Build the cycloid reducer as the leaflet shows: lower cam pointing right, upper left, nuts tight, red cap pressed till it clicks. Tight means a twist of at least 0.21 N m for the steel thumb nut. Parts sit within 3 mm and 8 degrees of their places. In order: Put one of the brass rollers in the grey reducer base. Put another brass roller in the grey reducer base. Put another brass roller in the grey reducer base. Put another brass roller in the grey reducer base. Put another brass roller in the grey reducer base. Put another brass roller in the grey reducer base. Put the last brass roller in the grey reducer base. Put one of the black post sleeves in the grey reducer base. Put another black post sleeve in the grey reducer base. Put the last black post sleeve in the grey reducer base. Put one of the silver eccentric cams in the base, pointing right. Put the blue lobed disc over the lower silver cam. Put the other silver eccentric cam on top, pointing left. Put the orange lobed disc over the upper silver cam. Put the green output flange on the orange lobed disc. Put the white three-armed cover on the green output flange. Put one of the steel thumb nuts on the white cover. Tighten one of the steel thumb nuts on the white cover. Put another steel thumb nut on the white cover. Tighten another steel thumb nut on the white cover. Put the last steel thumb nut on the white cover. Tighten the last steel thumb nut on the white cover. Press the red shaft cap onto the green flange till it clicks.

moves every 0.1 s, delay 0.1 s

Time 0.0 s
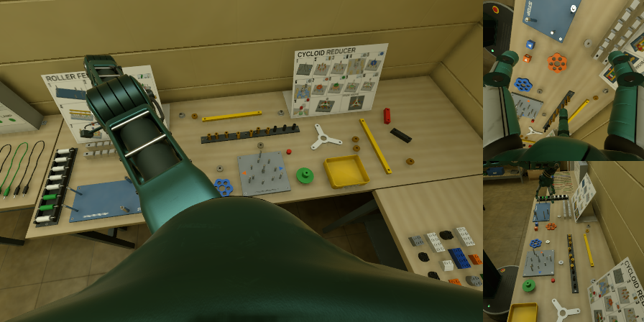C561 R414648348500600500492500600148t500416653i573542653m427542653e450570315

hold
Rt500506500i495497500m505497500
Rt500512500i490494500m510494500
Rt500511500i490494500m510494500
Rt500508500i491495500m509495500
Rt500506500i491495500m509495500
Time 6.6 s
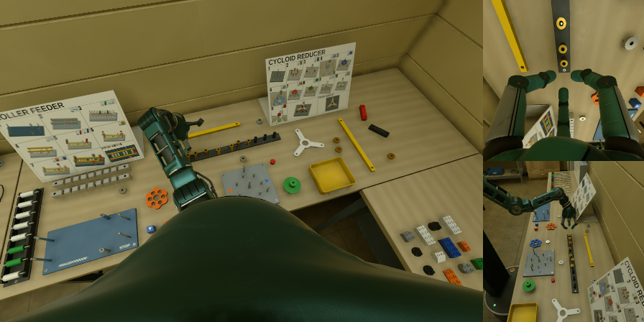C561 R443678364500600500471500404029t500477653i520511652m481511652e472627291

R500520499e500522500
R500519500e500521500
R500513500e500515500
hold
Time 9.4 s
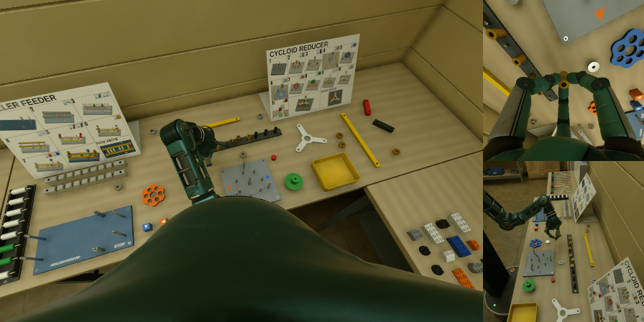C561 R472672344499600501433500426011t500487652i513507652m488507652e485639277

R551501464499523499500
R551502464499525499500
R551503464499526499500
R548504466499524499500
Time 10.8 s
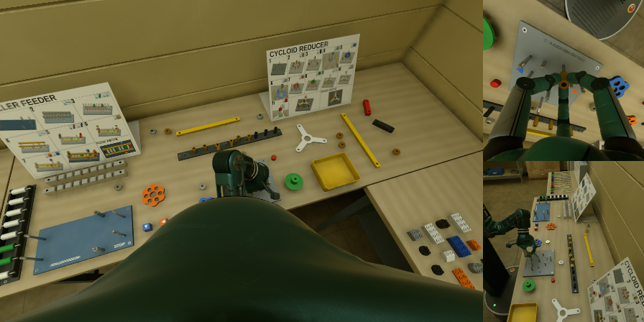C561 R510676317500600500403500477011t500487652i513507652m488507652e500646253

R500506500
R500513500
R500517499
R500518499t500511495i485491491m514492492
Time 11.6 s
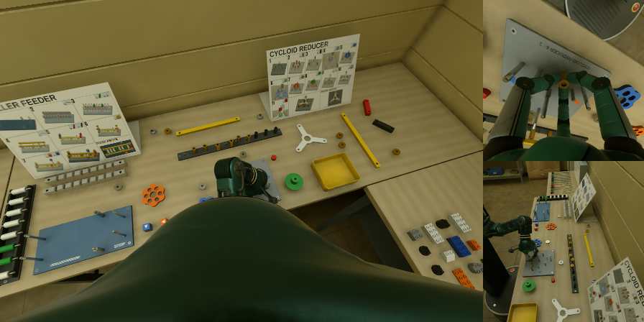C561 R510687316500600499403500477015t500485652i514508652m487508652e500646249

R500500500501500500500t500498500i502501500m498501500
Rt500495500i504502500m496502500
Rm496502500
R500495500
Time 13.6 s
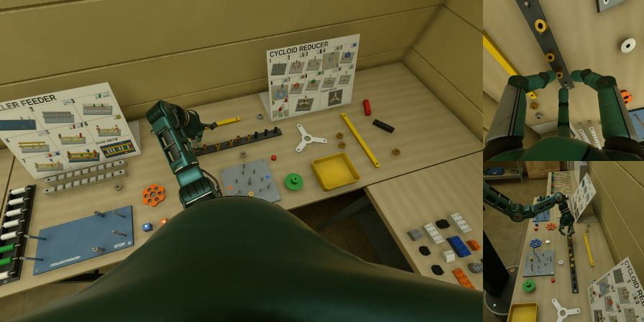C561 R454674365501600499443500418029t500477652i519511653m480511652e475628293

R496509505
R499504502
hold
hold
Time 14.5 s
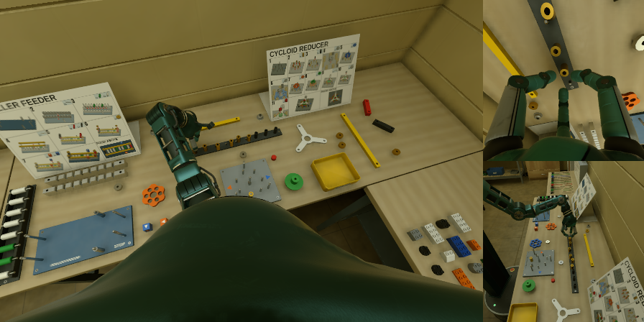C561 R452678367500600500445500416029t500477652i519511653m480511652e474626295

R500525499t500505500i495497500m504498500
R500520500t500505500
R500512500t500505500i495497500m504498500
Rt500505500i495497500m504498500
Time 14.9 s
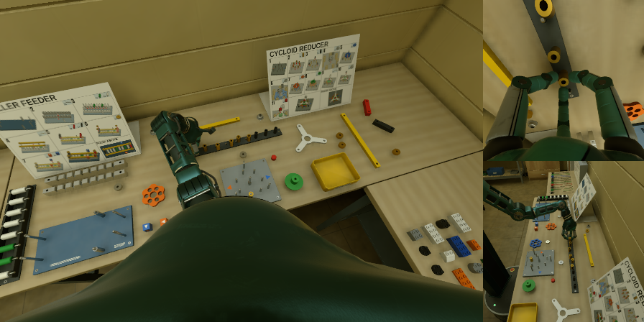C561 R452687367500600500448500414021t500482652i516509653m483510652e474626294

Rt500505500i495497500m504498500
Rt500500499i499499500m504497500
R500499500t500505497i492495495m507496496
R500495500t500512494i484491490m515492491
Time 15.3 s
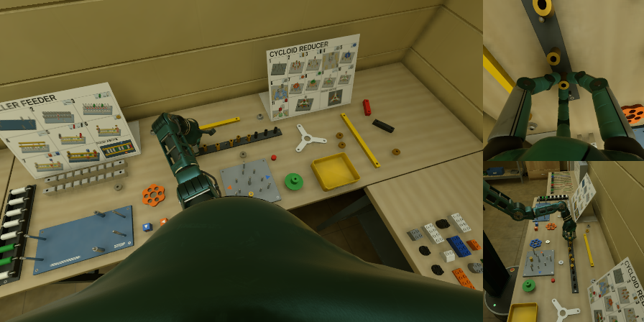C561 R452688367500600500448500414015t500485653i513507654m485508653e474626294

R500489500
R501477499
R503466498t500510495
R511456493
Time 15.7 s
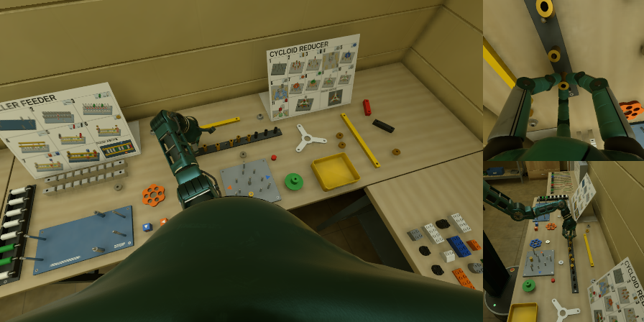C561 R452683367500600500448500414012t500487652i511506652m486508652e475627293

R521453486t500511494i484491490m516491490
R535464477t500513493i482490488m518489488
R546479470499499500500t500514492i480489487m520488487
R552491466
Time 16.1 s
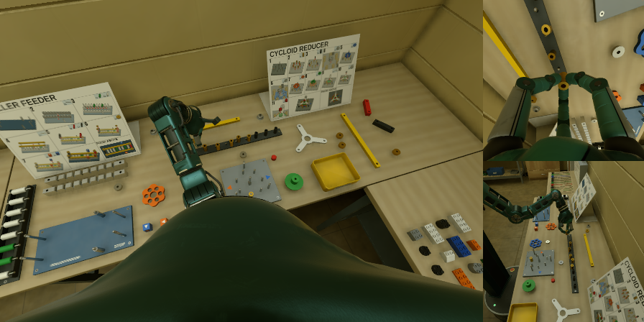C561 R460666361500600501448501414011t500487652i511506652m486508652e479630290

R553497466t500514493
R552501465
R553502465
R553501466
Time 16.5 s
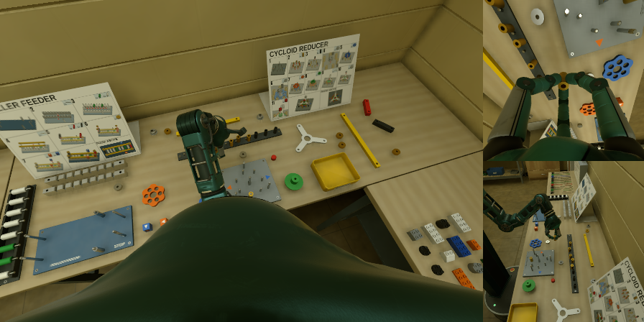C561 R482663347499600501449500414011t500487651i511506652m486508652e490639277

R552500466
R552502466
R551505466
R545515470t500511494i484491490m517490489
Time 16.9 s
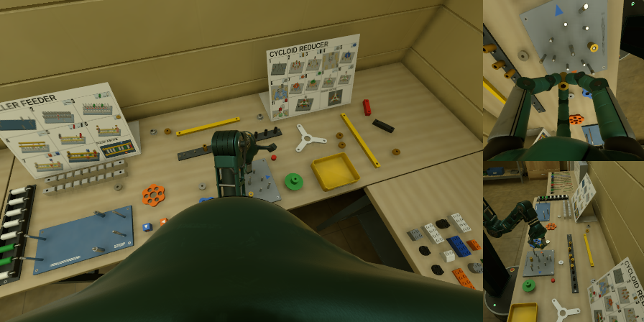C561 R504664332499600500449500414011t500487652i511506652m486508652e499644263

R536525476t500509495i487493492m514492491
R522527485t500511495i485492491m516490490
R509522494t500512494i483491490m518489489
R502513499t500514493i481490488m520488487
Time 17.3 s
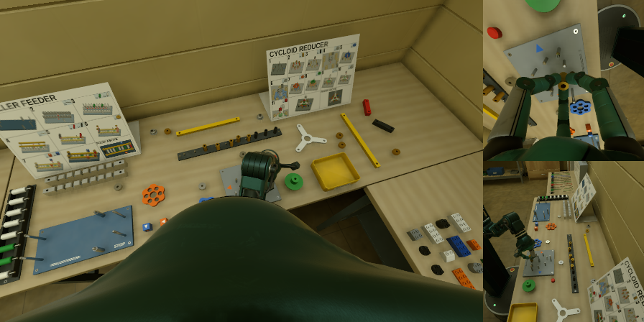C561 R520672322499600500449499414011t500487652i511506652m486508652e501646250

R501506500t500509495i486493492m514491491
R501502500t500509496
hold
hold
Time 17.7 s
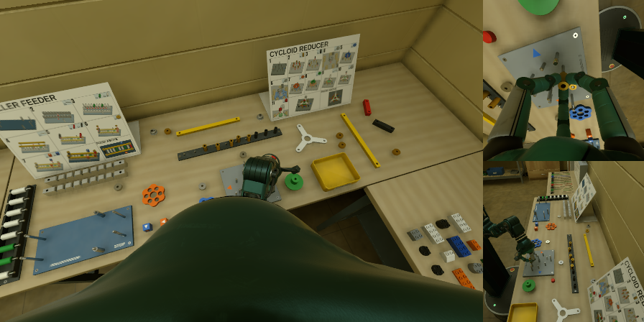C561 R521676322499600500449500414011t500487652i511506652m486508652e501646248

hold
R500506501
R500513501500500499500
R500517500
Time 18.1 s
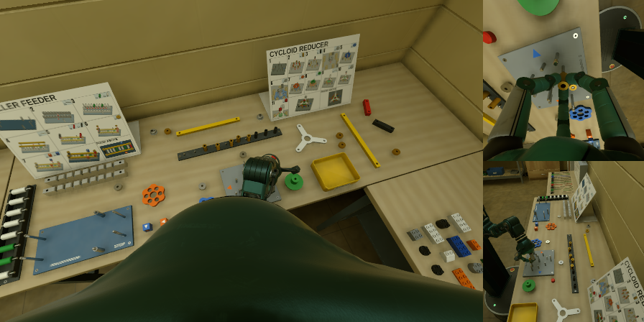C561 R521677322500600500449500414011t500487652i511506652m486508652e501646248

R500518500t500507496i490495494m511493494
R500518500t500502499i496498498m504498498
R500517500t500499500i501500500m499500500
R500510500t500499500
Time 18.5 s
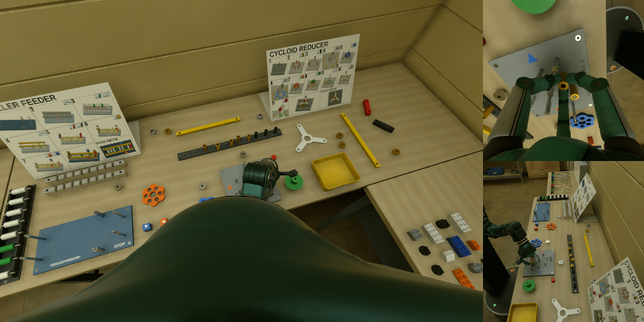C561 R521685322500600500449500414012t500486652i512507652m486508652e500646245

Rt500498500i501501500m499501500
Rt500498500i502501500m498501500
Rt500495500i506503500m496502500
Rm496502500
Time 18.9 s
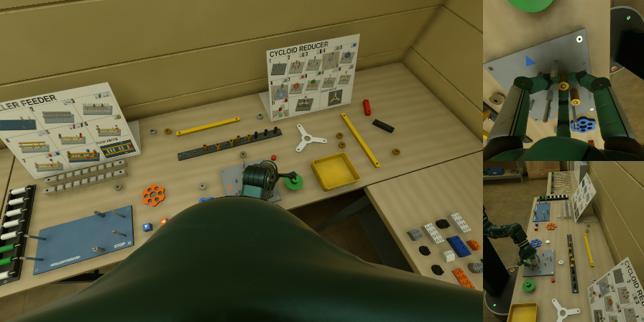C561 R521687322500600500449500414018t500483652i514508652m483510652e500646244

R500497500m498501500
R500487499t500498500m501500500
R498474501
R493462506m501500500
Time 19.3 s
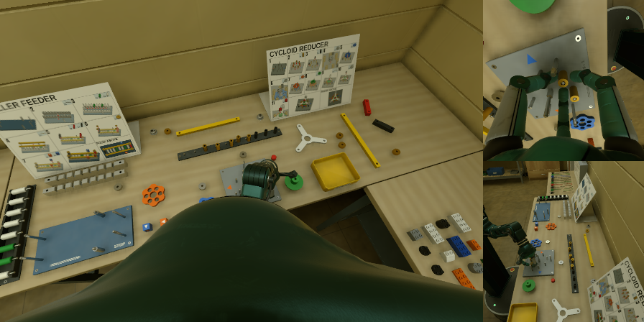C561 R521683322500600500449500414026t500479652i518511653m481511652e500646244

R485460513t500498500i501501500m499501500
R472474524500499500500
R460490534500498501500
R455498538499497501500
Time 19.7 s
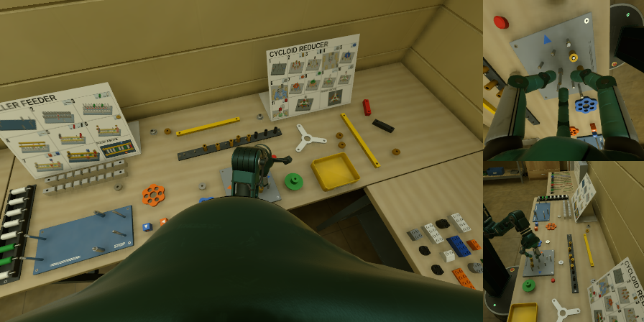C561 R512671329501600501450501414028t500477652i519511653m481511652e501645255

R454500538500497500500
R454500537500498500500
R455500537500498501500
R455499537500498501500
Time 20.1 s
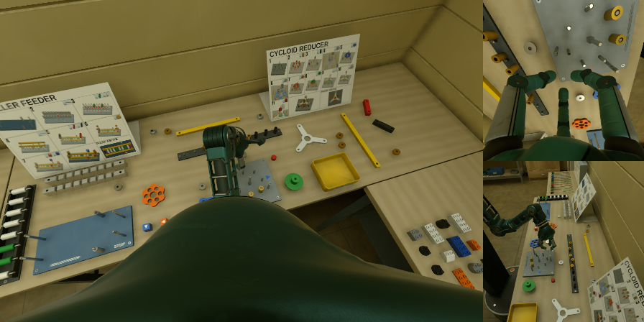C561 R493670345501600500453500412029t500477652i520511653m481511652e496642270

R455500537501497500500
R455500538501497500500
R457502536
R461507532501498501500
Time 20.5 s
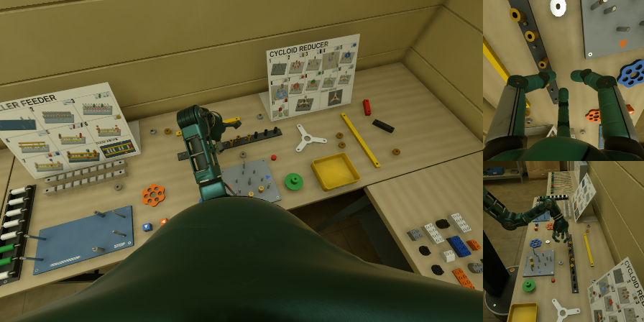C561 R474671361501600500456500410029t500477652i520511653m481511652e487635285

R469513526501498501500
R483517515
R494516506
R500511501
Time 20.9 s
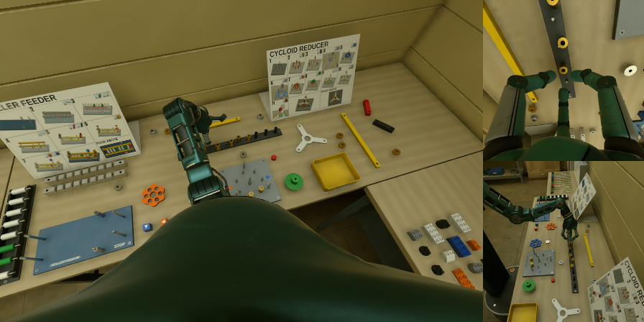C561 R463676370501600500458500409029t500477652i520511653m480511652e480628294

R501505500
hold
hold
R500500500
hold
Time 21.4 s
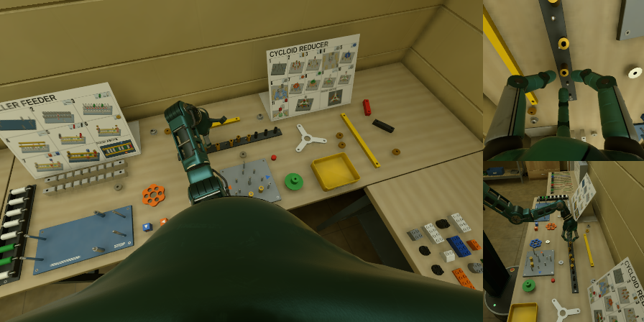C561 R463678371500600500458500409029t500477652i520511653m480511652e480628294

hold
R500511499500494500500
R500522499500489500500t500502500i497498500m502499500
R501525499499492500500t500504500i495497500m504498500
R500520500500497500500t500504500
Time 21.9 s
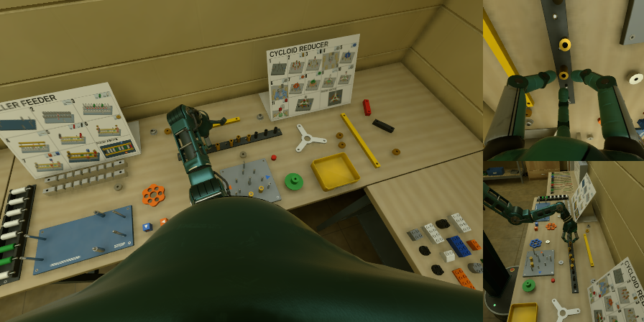C561 R463683370500600500465500406028t500477652i519511653m481511652e481629293

R500511500t500504500i495497500m504498500
Rt500504500i495497500m504498500
R500500500t500504500i495497500m504498500
Rt500504500i497498499m504498500
